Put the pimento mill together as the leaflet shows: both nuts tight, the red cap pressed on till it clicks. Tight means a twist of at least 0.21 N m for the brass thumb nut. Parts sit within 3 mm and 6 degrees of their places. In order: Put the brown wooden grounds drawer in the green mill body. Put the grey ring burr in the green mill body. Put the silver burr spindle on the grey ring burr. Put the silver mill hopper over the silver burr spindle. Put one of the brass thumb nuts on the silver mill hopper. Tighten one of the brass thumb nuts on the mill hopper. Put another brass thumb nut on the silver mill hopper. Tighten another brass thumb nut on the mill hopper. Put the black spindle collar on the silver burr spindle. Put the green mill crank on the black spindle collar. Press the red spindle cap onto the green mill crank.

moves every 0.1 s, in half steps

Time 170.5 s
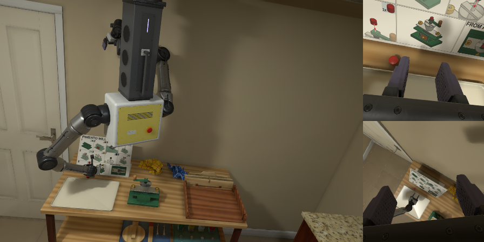C524 R390579686464582545575496566094e476579685 L379802636492559581600500509044e339725551

L422544526508476501500
L441532520504486501500
L463522513
L482512507500498500500
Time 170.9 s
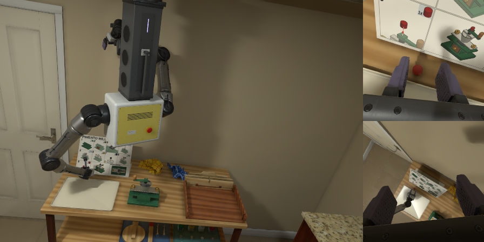C524 R390579686464582546575496566094e476579685 L366809640483556581598500521044e341727554

hold
L500500500
hold
L500502502
L497516514
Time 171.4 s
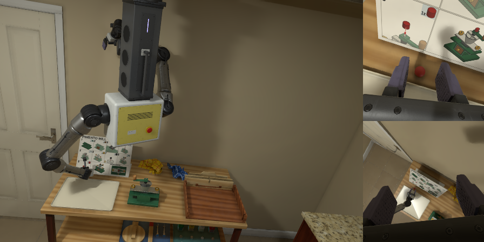C524 R390579686464582546575496566094e476579685 L365810640482556581598500521044e341727554

L495530528
L495540528
L496542520
L499536508
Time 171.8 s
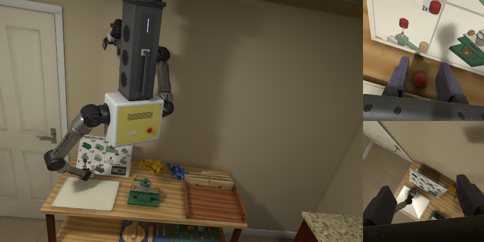C524 R390579686464582546575496566094e476579685 L364817645482556581598500521044e345731560

L500528502
L498516498
hold
hold
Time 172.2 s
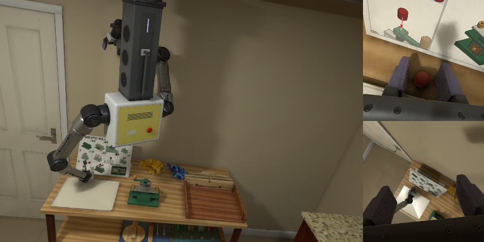C524 R390579686464582546575496566094e476579685 L364821645482556581598500521044e348732562

L500500500500500500460
L500500500500500500460
L500500500500500500460
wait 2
L500500500500500500463
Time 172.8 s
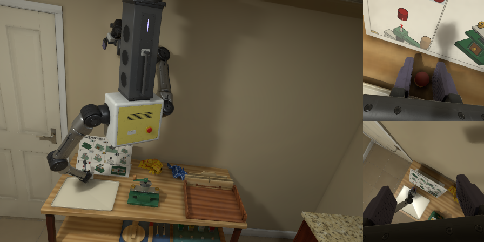C524 R390579686464582546575496566094e476579685 L364821645482556581598500521028e348732562

hold
hold
L500496500
L500478500
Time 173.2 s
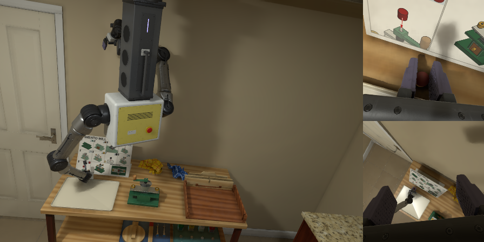C524 R390579686464582546575496566094e476579685 L364820645482556581598500521021e348732561

L500458500
L498454500
L500460500
L500478500
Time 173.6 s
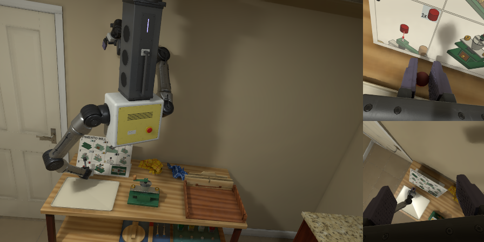C524 R390579686464582546575496566094e476579685 L364812645482556581598500521021e343729558

hold
L500500500
hold
L504498499
L523486494
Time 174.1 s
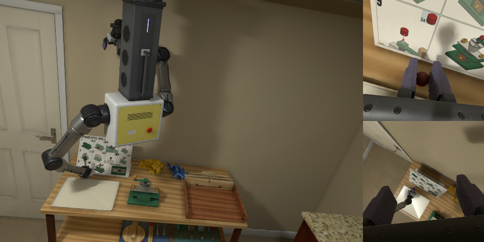C524 R390579686464582546575496566094e476579685 L364811645482556581598500521021e342728558

L549474489
L577460482500504500500
L592452478500506500500e504502489
L598448476500508500500
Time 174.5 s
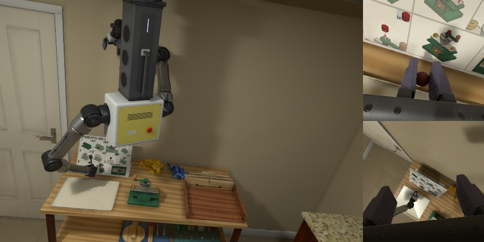C524 R390579686464582546575496566094e476579685 L378803642484556581598500519021e343729555

L598448478502510500500
L600448476502512500500
L600448478500510500500
L600448478500510498500
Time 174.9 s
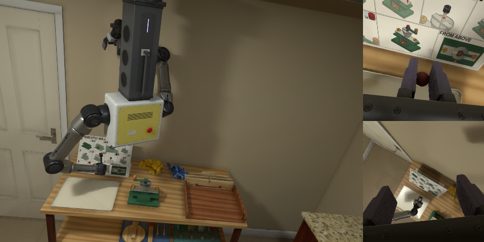C524 R390579686464582546575496566094e476579685 L398793638490556582599501512021e347731553

L600448478500510498500
L598446476500512500500
L600446476500512500500
L600448476500510500500e543522508
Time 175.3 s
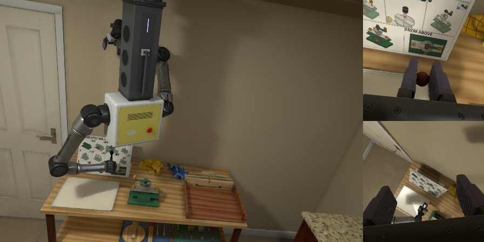C524 R390579686464582546575496566094e476579685 L419782633497556583600500504021e354735552

L600450474500510500500
L599452472502510500500
L598458463500510500500
L600464456500510500500
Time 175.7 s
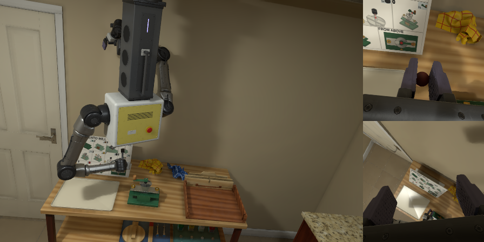C524 R390579686464582546575496566094e476579685 L440772627502556583600500497021e366740553

L599472449500512500500
L597480441500512500500
L591486436500510498500e563512481
L588494431500510498500
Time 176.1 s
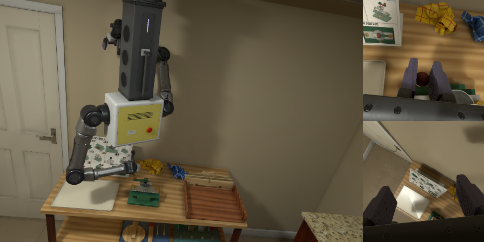C524 R390579686464582545575496566094e476579685 L460767616509556583599500489021e379743549

L585502428500510500500
L574506430500508500500
L563506436
L545506454500502500500
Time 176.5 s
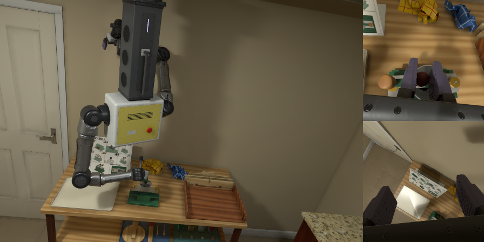C524 R390579686464582545575496566094e476579685 L476768602513555582599500484021e391743543

L530504469
L515502486
hold
hold
